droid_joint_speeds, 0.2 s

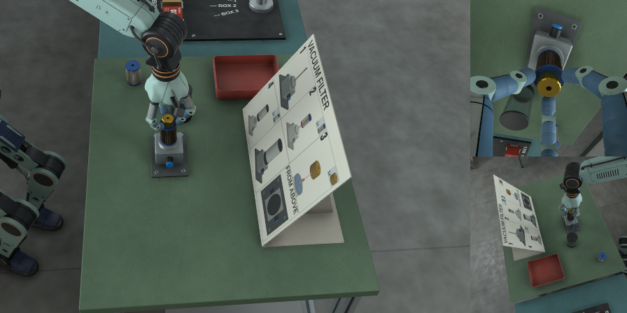R joints 4 33 69 1 67 168, 581 -36 140, 0 1 -100, -99 -13 0, 35, tips 0 -26 146, 22 13 146, -22 12 147. Torso joints 219. Camera 925 -907 1201, -12 60 -79, 96 28 6

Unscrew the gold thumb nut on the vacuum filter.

[0.00, 0.00, 0.00, 0.00, 0.00, -0.05, 0.82, 0.000, 0.010, 0.000, -0.010, -0.005, 0.000, 0.011, -0.005, 0.000, 0.000]
